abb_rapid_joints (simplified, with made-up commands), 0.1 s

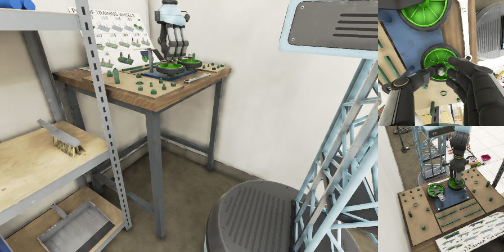R joints -25 40 -42 120 45 37 151, 604 -93 903, 0 0 -100, -94 35 0, 28, tips 0 -27 176, 30 24 178, 0 24 178, -30 24 178. Torso joints 524. Base. Camera 149 585 1012, 40 -78 -49, -88 -48 3
MoveAbsJ [-24.7,39.5,-42.4,120.5,45.2,37.3,151.2], v10, fine, tool0;
g_MoveTo 27.9;
Set_thumb [0.0,-26.8,175.6];
Set_index [30.3,24.1,178.0];
Set_middle [0.0,24.5,178.3];
Set_ring [-30.3,24.5,177.9];
Set_torso [524.4];
Set_base [0.0,0.0,0.0];

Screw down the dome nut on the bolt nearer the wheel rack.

MoveAbsJ [-23.4,38.8,-40.8,120.5,43.4,36.5,145.2], v80, fine, tool0;
g_MoveTo 27.7;
Set_thumb [0.0,-26.6,175.7];
Set_index [30.3,23.7,177.8];
Set_middle [0.0,24.3,178.3];
Set_ring [-30.3,23.9,178.2];
